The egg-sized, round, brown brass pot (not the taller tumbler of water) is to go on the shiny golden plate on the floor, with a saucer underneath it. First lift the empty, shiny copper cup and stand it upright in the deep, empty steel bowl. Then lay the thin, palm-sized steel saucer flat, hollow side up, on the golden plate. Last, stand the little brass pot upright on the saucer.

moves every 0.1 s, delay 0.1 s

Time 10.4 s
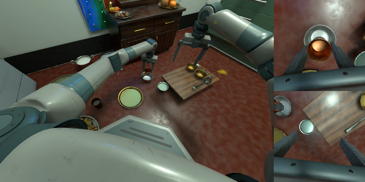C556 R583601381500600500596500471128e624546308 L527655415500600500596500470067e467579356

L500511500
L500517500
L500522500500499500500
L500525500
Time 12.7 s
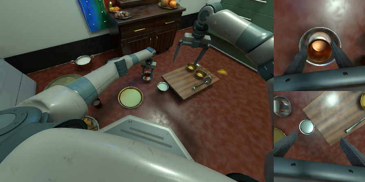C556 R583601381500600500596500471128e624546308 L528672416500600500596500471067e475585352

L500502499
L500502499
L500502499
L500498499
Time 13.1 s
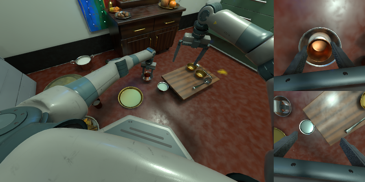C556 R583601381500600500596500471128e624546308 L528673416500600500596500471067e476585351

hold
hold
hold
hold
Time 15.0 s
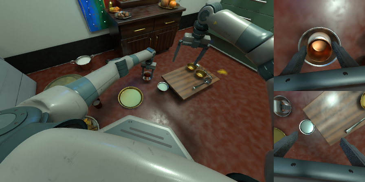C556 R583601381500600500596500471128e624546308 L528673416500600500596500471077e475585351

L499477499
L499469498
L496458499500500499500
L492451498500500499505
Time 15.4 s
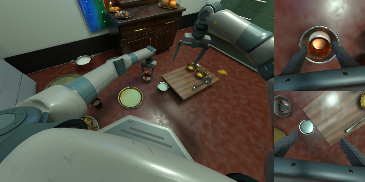C556 R583601381500600500596500471128e624546308 L528667415500600500596500471077e472584353

L483449498
L476452497
L469462496
L465470497e460491507
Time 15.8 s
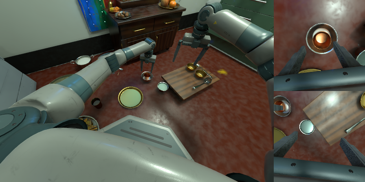C556 R583601381500600500596500471128e624546308 L524652415501600501596500471082e461580357

L460477497499499500500
L456481498499498500505
L451484498499497500500
L448485498499496500500
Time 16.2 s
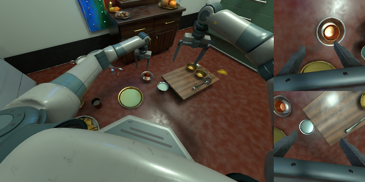C556 R583601381500600500596500471128e624546308 L512644414501600501596500472087e446578359

L445486499500496500500
L442487499500495501500
L440489499500495501500e451496493
L439491500499495500505
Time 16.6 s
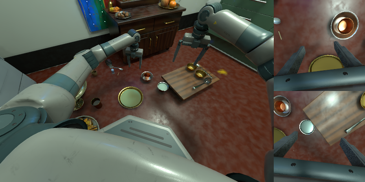C556 R583601381500600500596500471128e624546308 L495639414501600501597500476087e430578357

L438493500499495500500
L439494501499495500500
L441496502500495500500
L444496503500496500500
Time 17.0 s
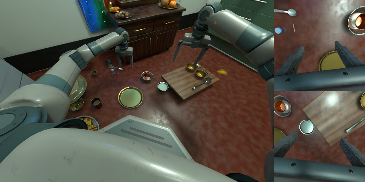C556 R583601381500600500596500471128e624546308 L475637414501600501598500482092e414576354

L446498502500496500500
L447499502499496501503
L447499502500495501500e469494487
L446500503500495501496
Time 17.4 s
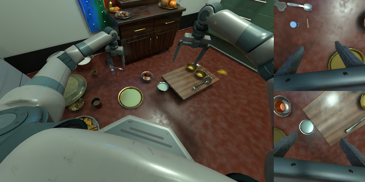C556 R583601381500600500596500471128e624546308 L457637415501600501599499487095e402575350

L446500504500495500500
L446501504500496500500
L446502504500496500500
L445503504500496500500
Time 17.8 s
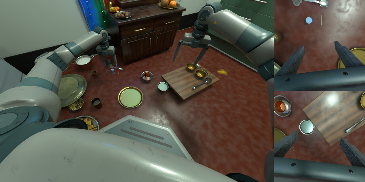C556 R583601381500600500596500471128e624546308 L440637416500600500600500492091e393573345

L445504505500495500500
L445505506500495500500
L446506506500495501500
L446507506500495501504
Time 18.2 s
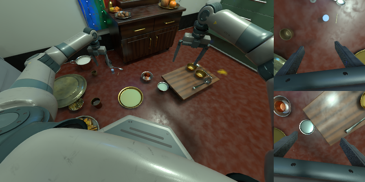C556 R583601381500600500596500471128e624546308 L423639418501600500600499497091e386572341

L448508506501495501500e489496493
L451508506501495500497
L458507505501496500500
L465506504
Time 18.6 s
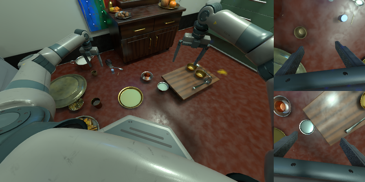C556 R583601381500600500596500471128e624546308 L406642420500600500600500502092e382571338

L474505503500498501500
L482503502
L490501502
hold
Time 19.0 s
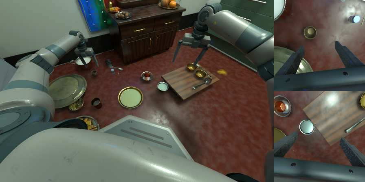C556 R583601381500600500596500471128e624547308 L396644421501600500600499505092e381571337

hold
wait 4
L501498500
hold
hold
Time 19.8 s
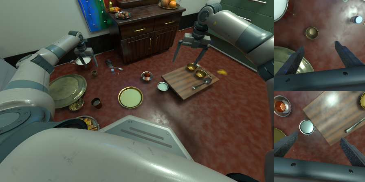C556 R583601381500600500596500471128e624547308 L395644421500600500600500505092e381571338

R498501499500502500500
R496504499500504500500
R492508499500508500500
R490512499500511500500
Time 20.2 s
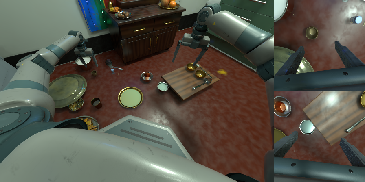C556 R582602381500600500595500469128e624547308 L395644421500600500600500505092e381571338

R486517498500515500500
R484522498500518500500
R483526498501519500500
R483528497501519500500
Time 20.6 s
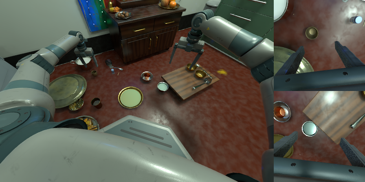C556 R578608381500600500588500453128e622550309 L395644421500600500600500505092e381571338

R483530497501518500500
R484531498500517500500
R484533498500517501500
R485533498500516501497
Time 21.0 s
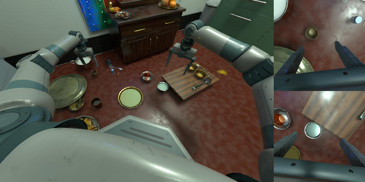C556 R572618380501600500577499436128e620556310 L395644421500600500600500505092e381571338

R486534497500515500500
R487534498500514500500
R487535498501514500500
R488536498501513500500
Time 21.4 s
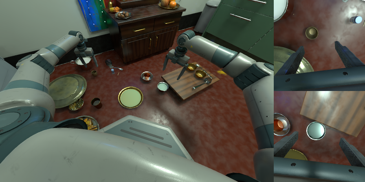C556 R568629380500600500565499424125e618562311 L395644421500600500600500505092e381571338

R488538497501512500500
R490538498500511500500
R491539497500510500500
R493537498500509500497
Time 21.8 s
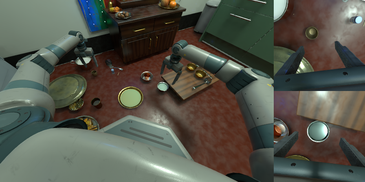C556 R564641379500600500554500416125e615569311 L395644421500600500600500505092e381571338

R494534497501507500500
R495528499501506501500
R497521499
R498514499500503501500
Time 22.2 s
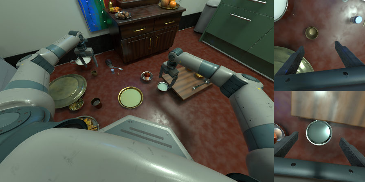C556 R562652378500600500547500412125e613576310 L395644421500600500600500505092e381571338

R499508499
hold
hold
hold
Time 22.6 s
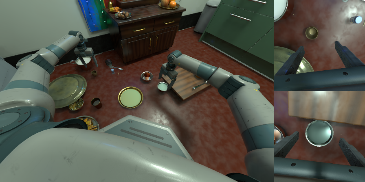C556 R562655378500600500545500411122e612578310 L395644421500600500600500505092e381571338

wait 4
R501498500
hold
hold
R500498499
hold
hold
hold
R500501500500500500503
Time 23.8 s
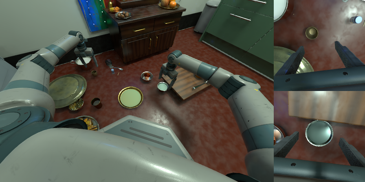C556 R562655378500600500545500411122e612578310 L395644421500600500600500505092e381571338

R500504500500500500503
R500508500500500499495
R500511500501500499493
R500515500
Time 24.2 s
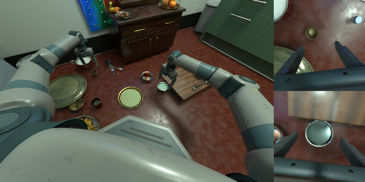C556 R562656378500600500545500411125e612578310 L395644421500600500600500505092e381571338

R499518500
R499520499
R499519499500500500492
R499516500
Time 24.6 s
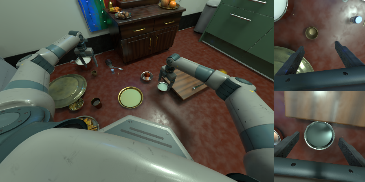C556 R562661378501600500545500411118e610581310 L395644421500600500600500505092e381571338

R500512500
R500509500
R500506499
hold
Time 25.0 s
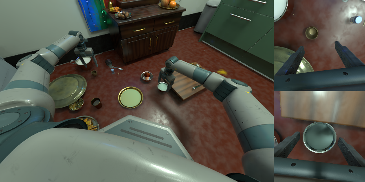C556 R562666378501600500545500411115e609583310 L395644421500600500600500505092e381571338

R500501500
R500500500
hold
hold
hold
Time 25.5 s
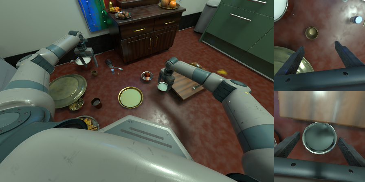C556 R562667378501600500545500411115e609584309 L395644421500600500600500505092e381571338

R500499500500499500496
hold
R500499500500500500496
hold
R500499500500500500496
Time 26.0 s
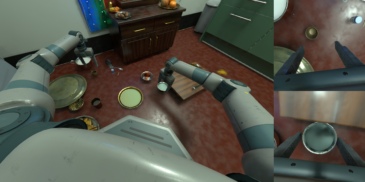C556 R562667378501600500546500411107e609584310 L395644421500600500600500505092e381571338

hold
R500499499500500500496
hold
R500499499501500500496
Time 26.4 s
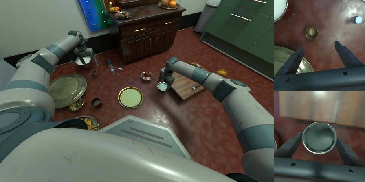C556 R562667378501600500546500411099e609584310 L395644421500600500600500505092e381571338

hold
R500499500500500500496
hold
hold
